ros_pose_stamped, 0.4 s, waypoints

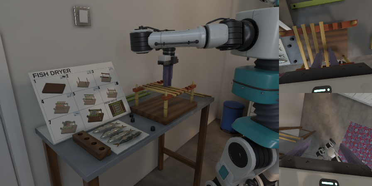R 340 -272 263, 0 0 -100, -77 -64 0, 128. L 375 320 141, 1 0 -100, 53 -85 0, 25. Base. Camera -530 732 412, 92 -25 -31, -27 -96 0
right_pose: {position: {x: 0.3397, y: -0.2719, z: 0.2629}, orientation: {x: -0.906, y: 0.423, z: 0.000, w: 0.001}}
right_gripper: {position: 0.1280}
left_pose: {position: {x: 0.3747, y: 0.3200, z: 0.1406}, orientation: {x: 0.962, y: 0.274, z: 0.003, w: 0.001}}
left_gripper: {position: 0.0248}
base: {forward: 0.0000, left: 0.0000, turn_left: 0.000}

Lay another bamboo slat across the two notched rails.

right_pose: {position: {x: 0.3399, y: -0.2710, z: 0.2628}, orientation: {x: -0.907, y: 0.422, z: -0.001, w: 0.000}}
left_pose: {position: {x: 0.3864, y: 0.3064, z: 0.1606}, orientation: {x: 0.961, y: 0.275, z: 0.005, w: 0.002}}
base: {forward: 0.0007, left: 0.0000, turn_left: 0.000}
